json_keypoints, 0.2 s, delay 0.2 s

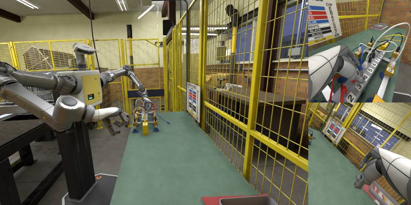R 580 -474 1113, 37 31 -88, 67 56 48, 12, tips 16 31 122, 18 71 123, 7 47 80, -11 44 71. L 431 342 958, -18 -55 -82, -94 33 -2, 3, tips 17 -37 122, 19 -62 124, 7 -49 67, -11 -46 60. Base. Camera 865 -1050 1369, -23 95 -22, 97 23 -4
{"right": {"points": [535.8, -511.0, 1217.8, 569.0, -482.9, 1104.8, 590.7, -464.8, 1120.3], "thumb": [16.4, 30.8, 122.1], "index": [18.0, 71.2, 123.5], "middle": [7.0, 47.2, 79.8], "ring": [-10.9, 43.5, 71.4]}, "left": {"points": [452.2, 408.0, 1056.1, 420.2, 345.7, 958.0, 441.5, 338.2, 958.4], "thumb": [17.4, -36.7, 122.3], "index": [18.7, -62.1, 124.2], "middle": [6.8, -49.0, 67.5], "ring": [-10.8, -46.5, 60.3]}, "base": [0.0, 0.0, 0.000]}

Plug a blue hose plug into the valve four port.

{"right": {"points": [535.7, -511.1, 1217.8, 568.7, -483.1, 1104.7, 590.7, -464.8, 1120.3], "thumb": [16.3, 31.0, 122.0], "index": [17.9, 71.4, 123.4], "middle": [7.0, 47.2, 79.9], "ring": [-10.9, 43.6, 71.8]}, "left": {"points": [452.0, 407.8, 1048.6, 421.1, 345.1, 950.5, 440.0, 338.4, 950.9], "thumb": [17.9, -43.4, 120.3], "index": [19.8, -55.6, 121.1], "middle": [6.8, -49.1, 67.5]}, "base": [0.1, -0.2, 0.000]}
